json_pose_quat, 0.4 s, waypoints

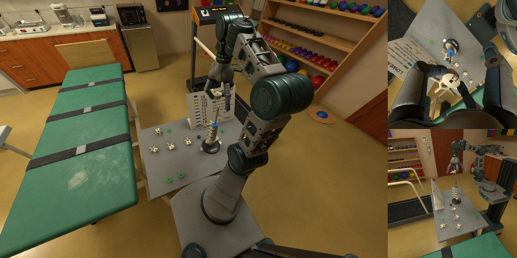R 445 -161 475, 0 0 -100, 2 100 0, 36, tips 0 -29 157, 97 0 156, 0 26 157, -97 0 156. Base. Head -22 52. Camera 10 135 858, 58 -23 -78, -37 -93 0
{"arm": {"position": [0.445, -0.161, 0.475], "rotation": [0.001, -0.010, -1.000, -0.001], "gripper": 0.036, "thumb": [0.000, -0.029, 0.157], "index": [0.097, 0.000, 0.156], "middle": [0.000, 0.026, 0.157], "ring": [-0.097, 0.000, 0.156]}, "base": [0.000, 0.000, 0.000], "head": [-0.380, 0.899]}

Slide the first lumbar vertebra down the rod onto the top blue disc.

{"arm": {"position": [0.435, -0.179, 0.434], "rotation": [0.002, -0.011, -1.000, 0.000], "gripper": 0.022, "thumb": [0.000, -0.019, 0.152], "middle": [0.000, 0.009, 0.149], "ring": [-0.098, 0.000, 0.156]}}
